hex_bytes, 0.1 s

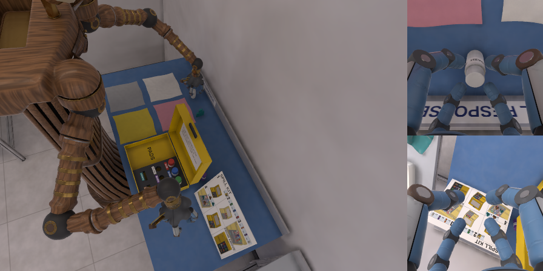R 24 1103 200, 18 97 -19, 4 18 98, 52, tips 0 -36 179, 35 0 178, 0 36 179, -36 0 179. L 94 1491 1255, 0 100 0, -93 0 37, 50, tips 0 35 178, 35 0 179, 0 -35 179, -35 0 179. Base. Camera 2392, 10 86 49, 99 -11 0

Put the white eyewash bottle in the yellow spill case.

800800800800800800BC5800800800800800800800800800800800800800800800800800800C6A8007EB8007E480080180081C801818800801800800800
